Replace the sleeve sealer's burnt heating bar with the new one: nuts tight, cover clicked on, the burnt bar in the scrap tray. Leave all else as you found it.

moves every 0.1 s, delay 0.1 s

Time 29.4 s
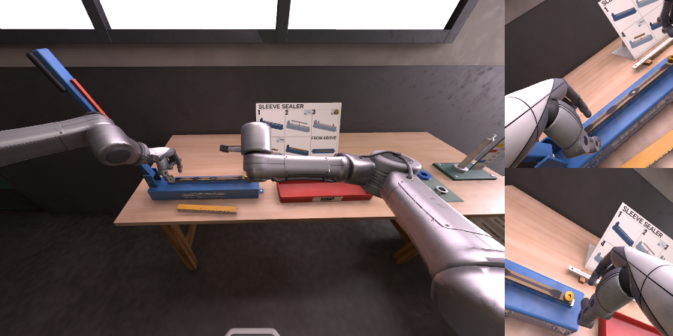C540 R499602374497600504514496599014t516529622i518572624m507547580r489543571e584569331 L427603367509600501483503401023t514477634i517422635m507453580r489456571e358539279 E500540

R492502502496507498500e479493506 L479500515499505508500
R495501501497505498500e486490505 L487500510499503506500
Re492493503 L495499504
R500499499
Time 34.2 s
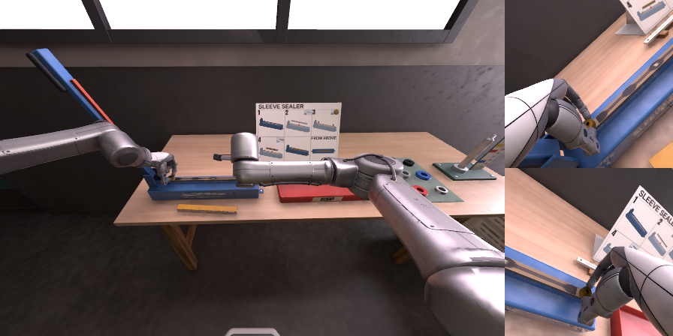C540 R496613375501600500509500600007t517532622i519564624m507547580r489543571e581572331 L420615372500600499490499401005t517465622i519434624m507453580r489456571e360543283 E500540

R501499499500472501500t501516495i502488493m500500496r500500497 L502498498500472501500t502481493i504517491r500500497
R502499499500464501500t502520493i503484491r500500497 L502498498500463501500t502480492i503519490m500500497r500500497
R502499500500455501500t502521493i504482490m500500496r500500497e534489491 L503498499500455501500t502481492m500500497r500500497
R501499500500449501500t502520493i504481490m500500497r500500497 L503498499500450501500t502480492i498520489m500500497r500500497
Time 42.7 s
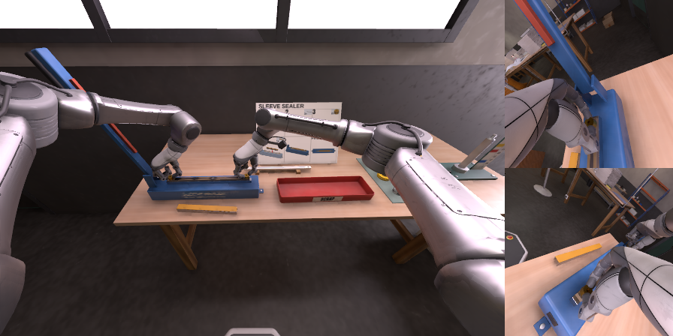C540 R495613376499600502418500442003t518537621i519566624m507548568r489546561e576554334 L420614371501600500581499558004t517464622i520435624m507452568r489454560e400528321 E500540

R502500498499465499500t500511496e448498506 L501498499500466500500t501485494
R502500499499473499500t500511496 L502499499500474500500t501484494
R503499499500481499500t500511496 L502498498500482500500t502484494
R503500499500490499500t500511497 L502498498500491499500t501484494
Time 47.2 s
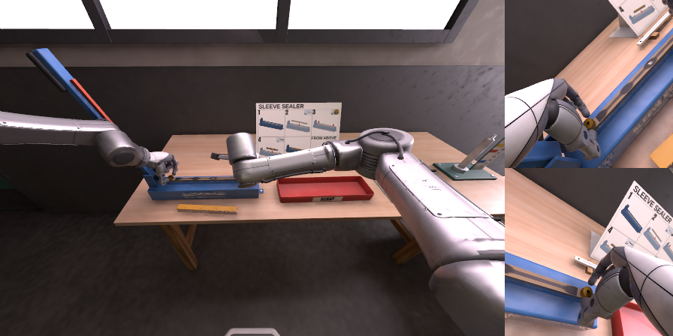C540 R496613374501600500522500598013t516530622i518572623m507547580r489543571e579557334 L420614372500600499478500403013t516470622i518428624m507453580r489456571e368518288 E500540

R501499498500498500500t501505500 L501499498500498500500
R501499499500497500500t501505500i500495500 L501499498500497500500t501495500
R501499499500496500500t500500499i500496500 L501499499500496500500t501494500i500501500
R501499499500495500500i500496500 L501499499500495500500t501494500
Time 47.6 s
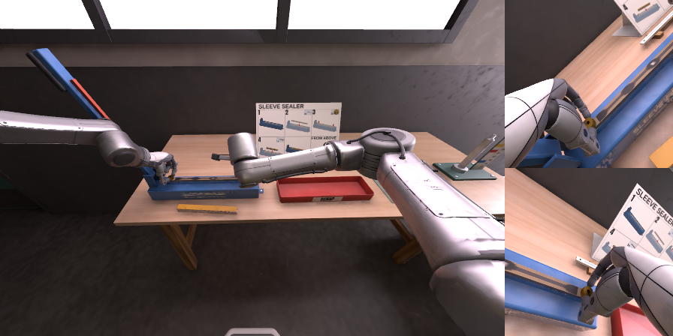C540 R496613374501600500517500599007t517534623i518567624m507547580r489543571e580556334 L420614372500600499482499402006t517465622i519432624m507453580r489456571e369518288 E500540

R501499500500489500500t500499499i501495500 L501499498500489501500t500498499i500504498
R501499500500481501500t500505499i500498499 L501499498500481501500t500493497i501510496m500500498r500500498
R501499499500472501500t501511497i501493496m500500497r500501498e524495494 L502499499500472500500t501488495i503516493m500500496r500500497e515496517
R501499498500464501500t502517495i502488493r500500497 L502499499500463500500t501486494i503517492r500500497
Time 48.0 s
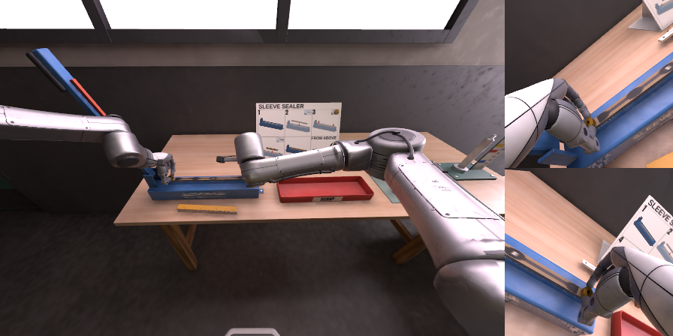C540 R496613375501600500490500599006t517534622i519565623m507547580r489543571e587555333 L420614371501600499509499400004t517464622i519434624m507453578r489456570e372516291 E500540

R501499499500455501500t502517495i503487493m500500496r500500497 L501498498500455501500t501485494m500500497r500500497
R502499500500449501500t501515495m500500497r500500497e527486491 L502499498499450501500t501485495m500500497r500500497e533500536
R501498500500451501500t501515495i502486493m500500497r500500497 L502499498499451501500t501485495m500500497r500500497
R501499499499455501500t501514495m500500497r500500497e506470497 L502498498500454502500t501485495m500500497r500499497
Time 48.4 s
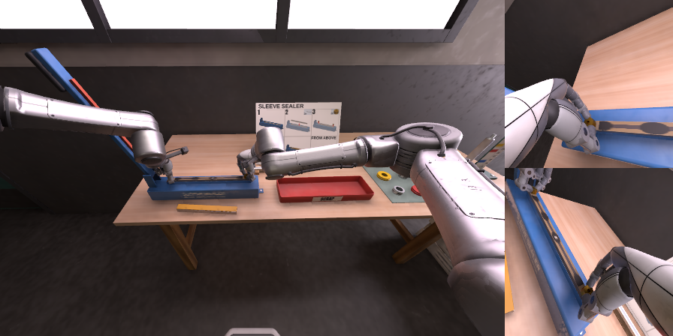C540 R496613375502600500428501569003t517536621i519565623m507547575r489544567e597548329 L420614371502600500571498429003t517463622i518434623m507453574r489456566e382515304 E500540

R501499500499457501500t501514496i502486494m500500497r500500497 L501499498499456502500t501485495m500500497r500499497
R501498501500459501500t501514496m500500497r500501497 L501499498499459501500t501485495m500500497r500499497
R501498500500461501500t501514496m500500497r500501497e489511505 L501499498499460501500t501485494m500500497r500499497
R501498500500459500500t501514495i503486493m500500497e485535508 L501499498499459501500t501485494m500499497
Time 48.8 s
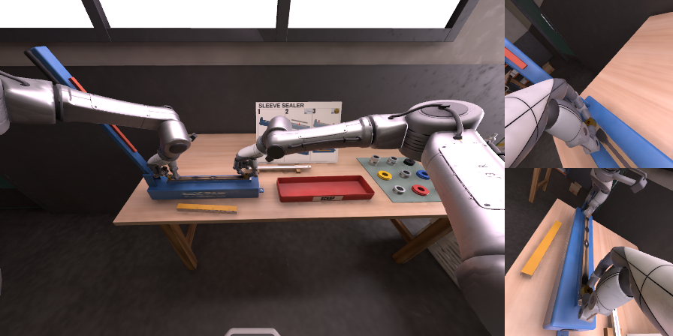C540 R496612376501600501402501522003t517537622i519565623m507547572r489544563e595539330 L420614371502600500597499477003t517463622i518435623m507453571r489455563e391518312 E500540

R501499500499453500500t501513495i503485493m500500497r500501498 L502499499500454500500t501485494i503515493r500499498
R501499499498449500500t501513495i503485493m500501498 L502499499500450500500t501485494m500499499r500499499
R500499498499450500500t501512496m500501498r500501499 L501499499499451500500t501485494m500499499r500499499
R500499498499453500500t501512496m500502499r500501499 L501499499499455500500t501485494
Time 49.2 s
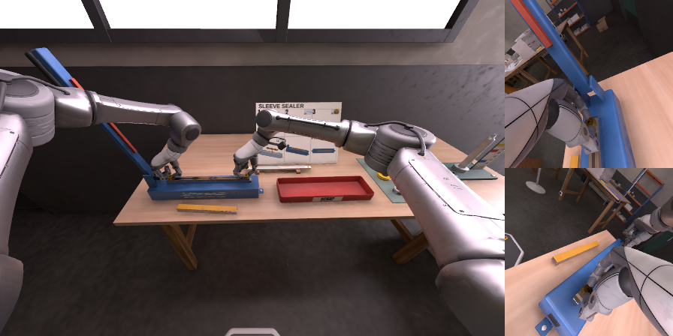C540 R495613376500600502415500447003t518538622i520566624m507548568r489545561e580554334 L420614371501600500584499554004t517463622i519435623m507452568r489454560e400527320 E500540

R501499498499459499500t501512496i502484492e445502507 L501499498500461500500t501485494
R501499498499467499500t501512495e450494505 L501499498501468500500t501485494
R502499498499475499500t501512496 L501499498500476500500t501485494
R502498498500483499500t501512496 L501499499500484500500t501484494
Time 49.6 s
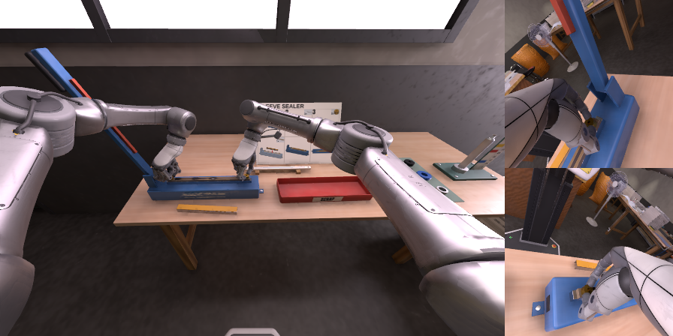C540 R495613376499600500452500412004t518538622i519566623m507549568r489546560e563554336 L421614371501600500548499587004t517464622i519436623m507451568r489453560e401534322 E500540

R503499498500491499500t501512496 L501499499500492500500t501484494
Rt501512495 Lt501485495i502513494
Rt501512495 Lt501489497i501509497
R502499499t501512495 Lt500491497i500507497
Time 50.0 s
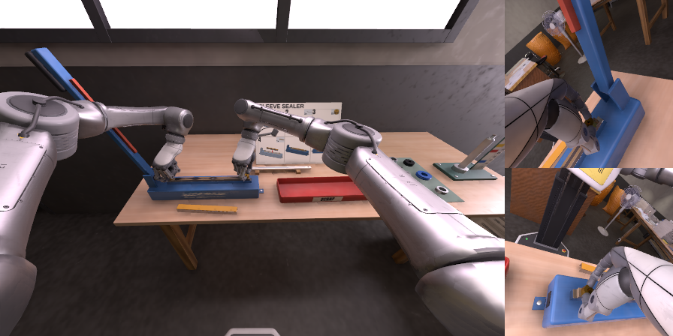C540 R494613375499600500459500409004t518537622i519566623m507549568r489546560e560554336 L420614371501600500542500591004t517464622i519435623m507451568r489453560e401535322 E500540

Rt501512496 Lt500492498i500506498
Rt501512496 L501499498t501490497i501508497
Rt500508497i501489495 Lt500493498i501505498
R502499499500502500500t500502499i500497499 L501499498501502500500t500498499i500501499
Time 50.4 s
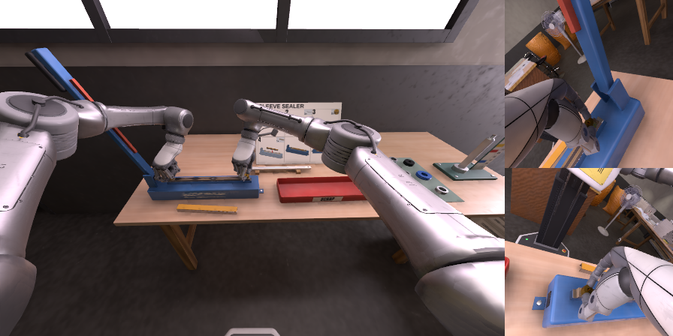C540 R494613376499600500459500409004t518537622i519566623m507549568r489546560e559554336 L420614371501600500542499591005t517464622i519435624m507451568r489453560e400535322 E500540

R502499499500506500500t500499500i501500500 L501499498501506500500t500501500i500499500
R502499499500513500500i501500500 L501499499500513500500
R502499499500522500500t500499500i500501500e522499499 L502499499500521500500i500499500e507491502
R502499499500532500500t500499500 L502499498500531500500t500501500i500499500
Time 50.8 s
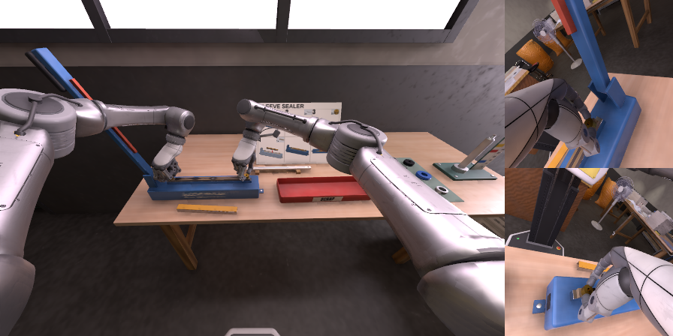C540 R495613376500600500442500418007t517536622i519568624m507549568r489546560e566553336 L420615371501600500559499581008t517466622i518433624m507451568r489453560e401532322 E500540

R502499499501541500500t499496500i499503500 L501498498501540501500t500504500i500497500
R502499498501549501500i499503499e553491491 L500499498501549501500t499506500i499494500m500501505r500502504
R502498498500552502500i500504499 L500498498500552500500t499504500m500501506r500501506
R502497497500548502500t500498500i500501500m500499504r500499503e537477490 L500498498500547500500t500501500i500498500m500500506r500501506
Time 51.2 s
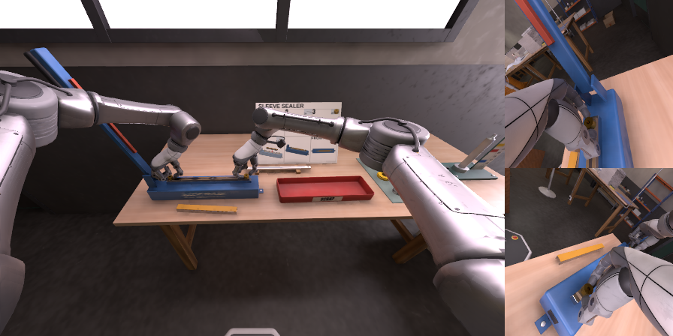C540 R495613376502600501404502473012t517532622i518572623m507549568r489546560e586548332 L420614371501600500597499525015t516471622i518428624m507453571r489455564e397523318 E500540

R500498498501543501500t500498500m500498507r500498506e523467491 L500498499501542500500m500500507r500501506
R500499498501541501500m500498508r500497507 L499499499501539500500i500501500m500500506r500501505
R500499497500538502500m499499507r500498507e511482494 L499499499500537500500m500501505r500501504
R500499496500535502500m499500505r500499505e515518496 L500498499500536500500
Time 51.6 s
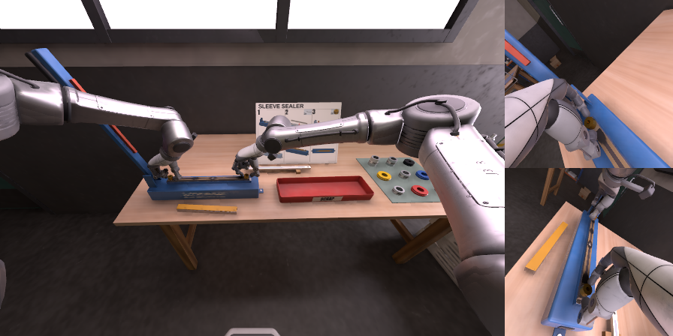C540 R496613376502600500404502527013t516531622i518572624m507547575r489544566e592537330 L420614371501600499596499472014t516470622i518428624m507453578r489456570e392519313 E500540

R500499497501536501500m500500504e514545498 L501499499501536500500
R501500498501546501500t500499500r500500502 L501499499501544500500m500500501e474494475
R500500498501554501500 L500499500501552499500
R499498498502555501500 L499498499501554499500
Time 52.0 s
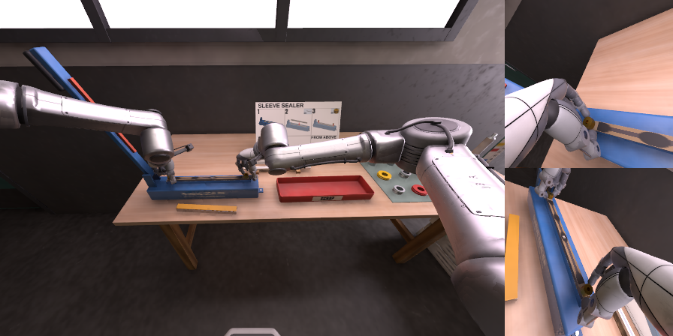C540 R496613375501600499437501578013t516530622i518572624m507547580r489543571e596548329 L420614371500600499561499421013t516470622i518428624m507453580r489456571e382516304 E500540

R498499498501552500500 L497500498501551499500e473503470
R499499499501544499500 L499499499500542499500
R500499499501535499500 L500498501500533498500
R502499499501524499500e476497506 L501498501501523498500
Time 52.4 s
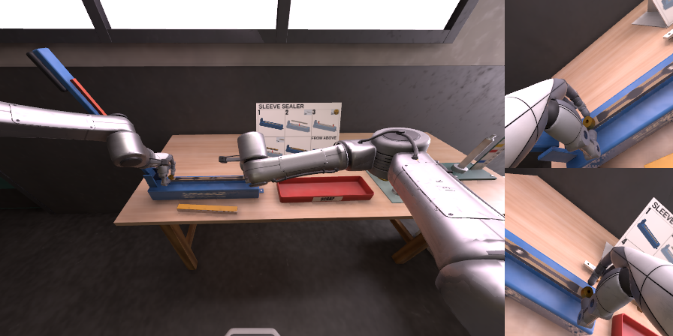C540 R496613375499600500508500600014t516530622i518572624m507547580r489543571e583556334 L420615371499600498490498400013t516470622i518428624m507453580r489456571e371516290 E500540

R501499498500515499500 L500498501501514498500
R501498498500508499500 L500498499501506499500
hold
L501499499500500499500
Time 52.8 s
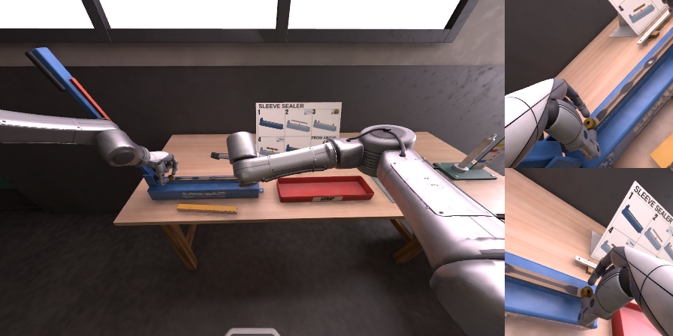C540 R496613374500600500522500598014t516530622i518572624m507547580r489543571e579555334 L420614372499600500477500403013t516470622i518428624m507453580r489456571e369517288 E500540

hold
hold
R501499499500499500500t500501500i500498500 L501499499500499500500t500498500i500502500
R501499499500498500500t501504500i500495500 L501499499500498500500t501495500i501506500
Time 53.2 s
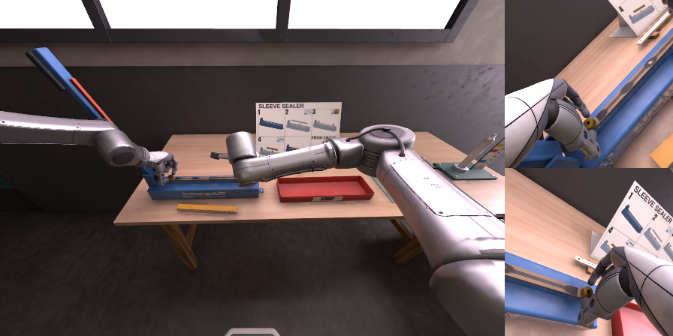C540 R496613374501600500521500598013t516530622i518572624m507547580r489543571e579554334 L420614372500600500478500403013t516470622i518428624m507453580r489456571e369517288 E500540

R501499498500498500500 L502499499500497500500t501495500
R501499498500497500500t501504500i501495500 L502499499500497500500t501495500i501506500
R501499499500496501500t501504500i501495500 L501498498500497500500t501495500i501506500
R501499499500495501500t500501500i500495500 L501498498500495500500t500497499i500504498
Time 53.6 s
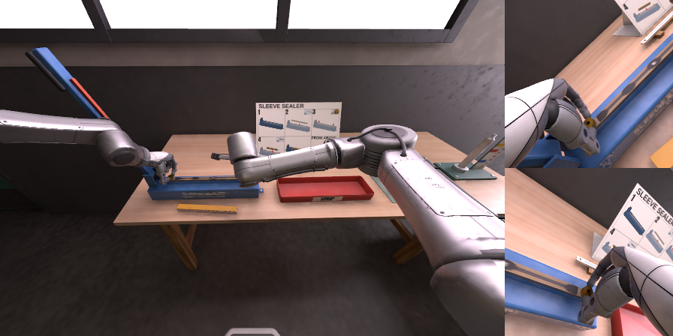C540 R496613374501600500517500598007t517533622i519567624m507547580r489543571e579554334 L420614372500600499481499402006t517466623i519433625m507453580r489456571e369517288 E500540

R501499499501489500500t500502499i500497498e509497498 L501499498500489501500t501491497i502509495m500500497r500500498
R501499499501481500500t500508497i501492495m500500497r500501498 L501500498500481501500t501486494i502515491r500500497
R501499499500472500500t501514495i503487492r500500497 L502499498500471500500t501485494i503516492m500500496r500500497
R501499499499464500500t501515495i502486493m500500496r500500497e528495492 L502498499500463500500t501485495m500500497r500500497e520497523
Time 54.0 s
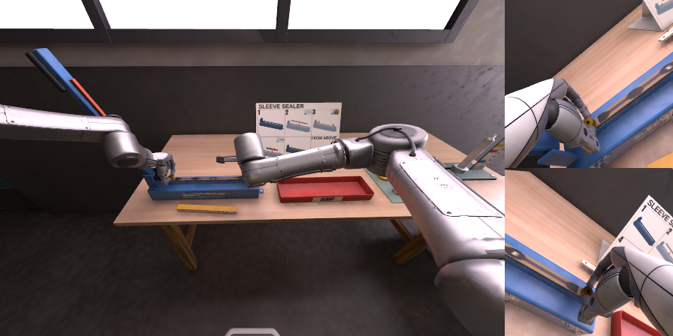C540 R496613374501600500490500599005t517535621i519564623m507547578r489544570e586553333 L420615371501600499509499400004t517464622i518435623m507453577r489456568e372516291 E500540

R502499499500455501500t501514496m500500497r500500497 L502498499500455501500t501486495m500500497r500500497
R501498499500450501500t501514496m500500497r500500497e527487491 L502498499500450502500t501486495m500500497r500500497
R501498500500451501500t501513496i503486494m500500497r500500497 L502498499499451501500t501485495m500500497r500499497
R501499499499455501500t501513496m500500497r500500497e505470497 L502498499499456501500t501485495m500500497r500499497
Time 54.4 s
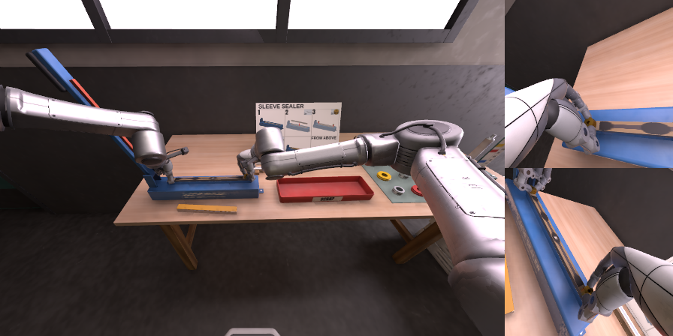C540 R496614375502600501428501570004t517536621i519565623m507547574r489543566e596547329 L419615371502600500571498429004t517464622i519435623m507453573r489456565e382516304 E500540

R501499499499458501500t501513496m500500497r500501497 L502498498499458501500t501485495m500500497r500499497
R502499500500461501500t501513496m500500497r500501497 L502498498500460501500t501485495m500500497r500499497e530508526
R501498500500463501500t501512496m500500497r500501497e489507505 L502499499499462501500t501485495m500499497
R501499500499461500500t500512496m500501497r500501498e486532507 L502498499499461501500t501485494r500499498
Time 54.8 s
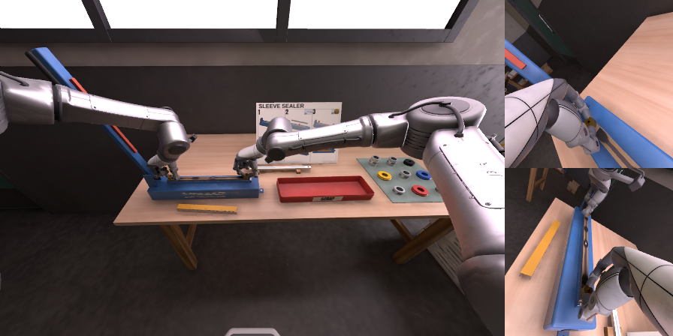C540 R496613376501600502402501518003t517536621i520565623m507547570r489544562e594540330 L420614371502600500598498482004t517464622i519435623m507453570r489454561e393518314 E500540

R501500499499455500500t500512496 L502499499499455501500t501485494m500499498r500499499
R501499499499450500500t500512496r500502499 L502499499499450500500t501485494m500499499
R501499498499449500500t501512496m500501499 L501499499500450500500t501485495
R501499498498452500500t501511496e444512511 L501499499500454500500t501485495
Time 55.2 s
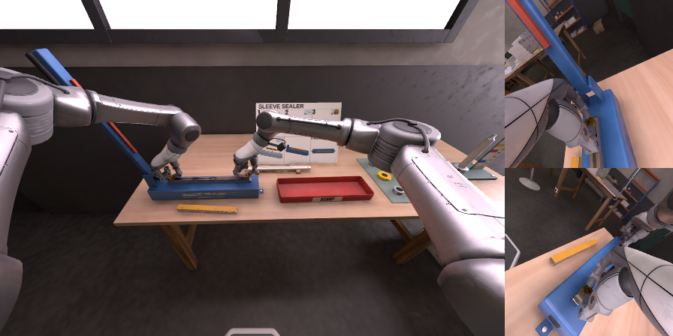C540 R495613376500600502413501450003t518537621i520566624m507548568r489546560e581553334 L420615371501600501586499551004t517464622i520435623m507451568r489453560e400526320 E500540

R501499498498458499500t501511496 L501498499500460500500t502485495
R501499498499465499500t501511496 L501499499500466500500t502485495
R502499498500473499500t501511496 L501499499500474500500t502485494
R502499498500481499500t501511496 L501499499500482500500t502485494
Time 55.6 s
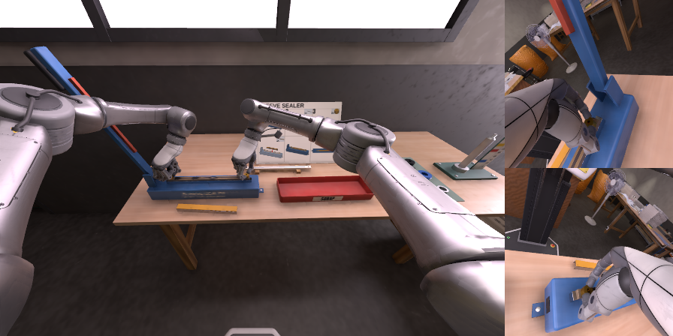C540 R495612375499600501450500413004t518537621i520566624m507549568r489547560e564553336 L420614371501600501549499587004t517464622i519435623m507451568r489453560e401533322 E500540

R502499498500490499500t501511496i502485492 L501499499500491500500t502485494
Rt501511496 Lt502485495
Lt502485495
Lt502485495
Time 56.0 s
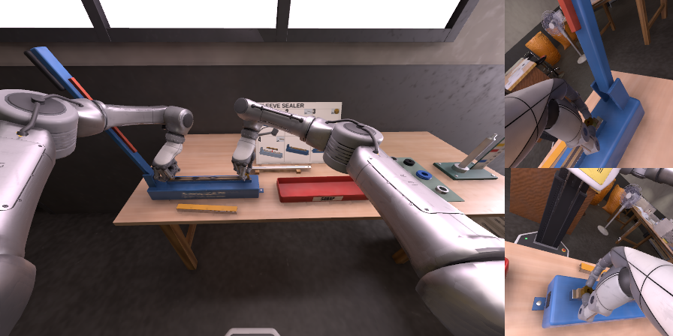C540 R494612375499600501458500409004t518537621i521565623m507549568r489547560e560553336 L420614371501600501542499591004t517464622i519435623m507451568r489453560e401534322 E500540

hold
hold
L501498498
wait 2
R502499499500501500500t501509497i500489495 L500499498500502500500t501488496i501511495
R502499499500505500500t500503499i500496498 L500499498500505500500t500496499i500504499
R502499499500512500500t500499500i501500500e508499500 L501498498500511500500t500501500i500499500
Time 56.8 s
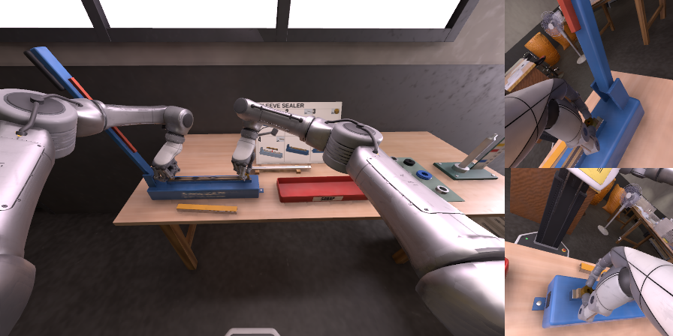C540 R494612375500600501457500410004t517537621i520565623m507549568r489547560e561553336 L420614371501600501545499590005t517464622i519435623m507451568r489453560e401534322 E500540

R502499499500519500500i501500500 L501498498500519500500
R502499499500529500500t500499500i501500500 L501499498501529500500i501499500
R503500499500539501500t500499500i500500499e544500495 L501499498501538500500t500501500i500499500
R503499499500548501500t500497500i500502500 L501498498500547501500t500502500i500497500
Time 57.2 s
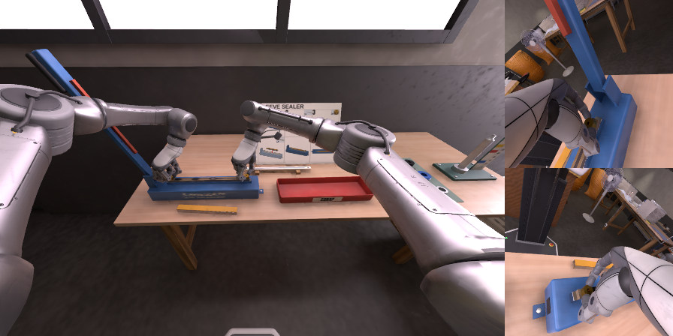C540 R495613376501600501429501430007t517535621i521568624m507549568r489547560e575553335 L420615371501600501572498569008t517466622i519433624m507451568r489453560e400529321 E500540

R502499499500552501500t499496500i499503499e550487489 L501498498500552501500t499505500i499494500m500501504r500501503e494478490
R501499498501550502500t499498500 L500498498500549500500i499495500m500501506r500501506
R501499498501545502500e528468490 L500498498501543500500t500502500i499497500m500500506
R501498498501541502500m500500501 L500498499501539500500i499500500m500500507r500501506
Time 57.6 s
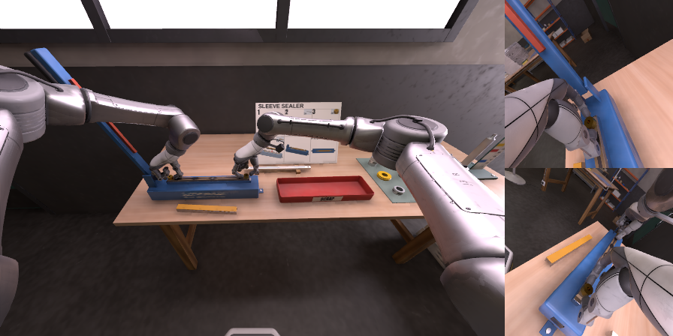C540 R495613376502600501400502495012t517532621i520571623m507549568r489547560e591542331 L419614371501600499600499504014t516471622i518428624m507452572r489455564e394520315 E500540

R501499498500538502500t500499500i499501500m500499506r500498505e511478494 L500499499501537500500m500500506r500501505
R500499496500535502500t500498501m500498508r500497507e513510496 L500499499500536500500m500501505r500502505
R500500496500535501500i498501501m500498508r500498508e513541498 L500499500500536500500
R501500498501544501500m499500506r500499506e505554500 L500499500501542500500
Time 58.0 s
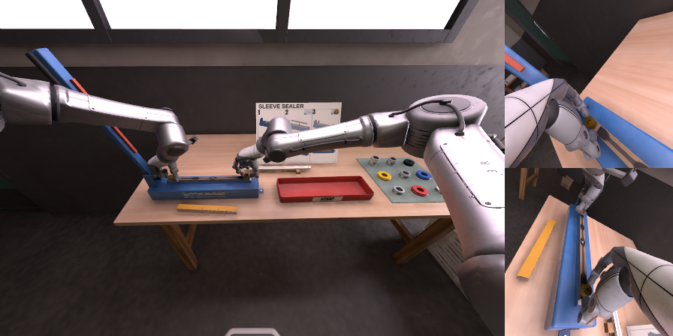C540 R496613375501600500412501548012t516531622i519572623m507547574r489544566e597544329 L420614371501600499586499450014t516470622i518428624m507453579r489456570e387516308 E500540

R501500499501553501500t500499500m499500504e490538504 L500499500501551499500m500500501
R499499498501555501500m500501503r500500502 L499499498500554499500
R498497497502553500500m500500502r500500501e464512512 L499498498501552499500
R499499498501546499500r500500501 L499499499501544498500
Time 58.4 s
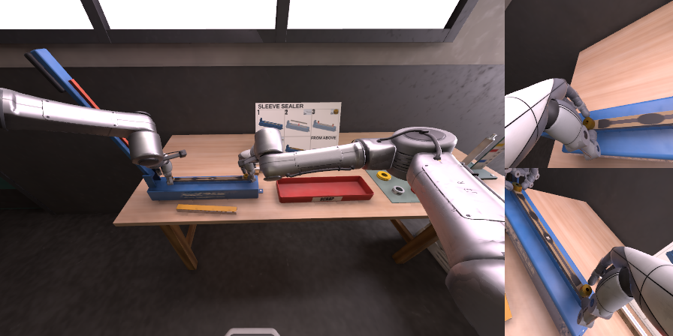C540 R496613375499600499469501595014t516530622i518572624m507547579r489544570e590556332 L420615371499600498529498404013t516470622i518428624m507453580r489457571e373516294 E500540

R500500499501537499500 L500498500500535498500e487503484
R501500499501526499500e472498507 L501498501501525499500
R501499498500516499500 L501497501501516499500
R501498498500509499500 L500498499500508498500
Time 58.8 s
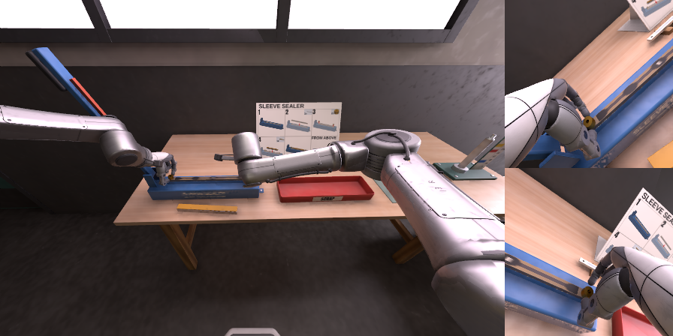C540 R496613375500600500514500599014t516530622i518572624m507547580r489544571e581556334 L420614371499600499484499401013t516470622i518428624m507453580r489457571e370516289 E500540

hold
hold
hold
hold
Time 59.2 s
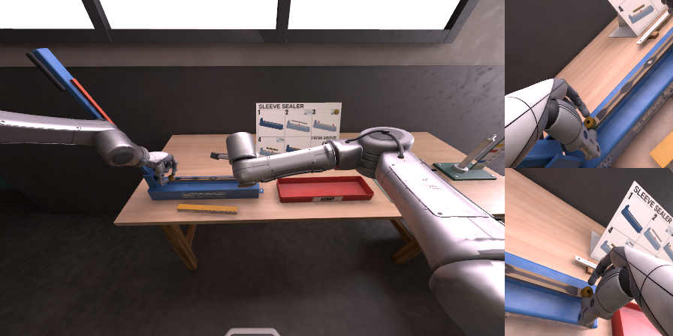C540 R496613374501600500522500598014t516530622i518572624m507547580r489544571e579556334 L420614371500600499477499403013t516470622i518428624m507453580r489457571e369517288 E500540

hold
R501499499500499500500t500502500i500497499 L501499499500499500500t500497500i500503500
R501499499500498500500t501505500i501494499 L501499499500498500500t501495500i501505500
R501499499500497500500 L502499499501497501500t501495500i501505500
R501499499500497500500t501505500i501495500e501497500 L502499499501497501500t501495500i501505500
